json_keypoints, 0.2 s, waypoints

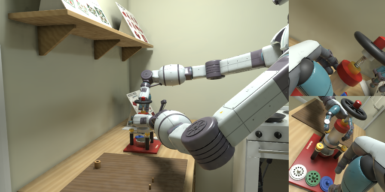R 836 -313 168, 0 0 -100, -5 100 0, 15, tips 22 33 153, 23 83 155, 9 54 93. L 772 -124 152, 27 -90 -35, -96 -29 0, 68, tips 21 -14 153, 34 -102 154, 9 -102 155. Base. Camera 281 1089 457, 37 -92 -12, -93 -37 -1
{"right": {"points": [836.2, -312.9, 288.3, 836.8, -330.2, 168.2, 835.2, -295.0, 168.3], "thumb": [21.7, 33.1, 152.9], "index": [22.9, 83.5, 154.7], "middle": [8.7, 54.0, 93.1]}, "left": {"points": [740.1, -16.0, 194.5, 730.3, -136.2, 152.6, 814.3, -111.0, 152.4], "thumb": [21.1, -14.0, 153.2], "index": [34.0, -101.7, 154.4], "middle": [9.3, -102.4, 154.7]}, "base": [0.0, 0.0, 0.000]}

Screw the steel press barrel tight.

{"right": {"points": [836.3, -313.0, 287.9, 836.9, -330.2, 167.9, 835.3, -295.2, 168.0], "thumb": [21.5, 33.1, 152.8], "index": [22.8, 83.7, 154.7]}, "left": {"points": [721.7, -25.3, 192.6, 732.3, -145.9, 151.8, 810.9, -107.2, 151.9], "thumb": [21.3, -14.6, 153.2], "middle": [9.3, -102.5, 154.8]}, "base": [0.0, 0.1, 0.000]}
